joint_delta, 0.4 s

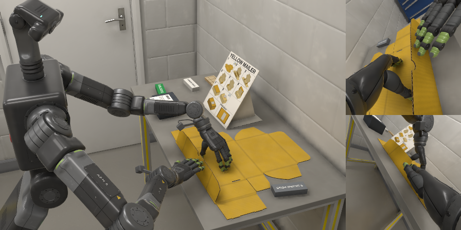R joints 44 50 -80 111 10 -29 51, 430 -92 814, 25 22 -94, 72 61 33, 29, tips 56 104 74, 27 143 97, 4 153 102, -18 146 96, -40 123 85. L joints 53 4 -44 50 60 -61 -43, 585 -6 816, 2 -2 -100, -42 91 -2, 96, tips 15 12 123, 21 -106 124, 4 -108 126, -13 -107 122, -28 -104 102. Torso joints 328. Base. Camera 79 -1186 1802, 24 82 -51, 95 -30 -3

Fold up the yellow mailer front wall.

R520485488465525515487501t500501500i500500500m500500500r499499501l500500500 L506489491471494493498500t500500500m500498500 B500500500
